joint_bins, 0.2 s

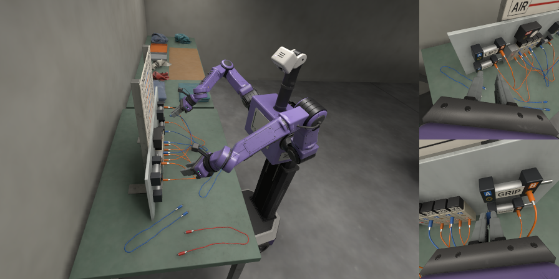R joints 152 67 34 127 42 71 55, 550 -312 225, 73 -14 -67, -19 -98 0, 10. L joints 161 10 -5 97 -146 50 -99, 608 212 302, 51 -54 -67, -73 -69 0, 28. Torso joints 743. Base. Camera 771 781 954, -31 -71 -64, -94 33 8

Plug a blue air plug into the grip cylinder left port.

125 127 128 124 129 125 128 1 129 128 128 129 128 128 128 76 128 128 128 128
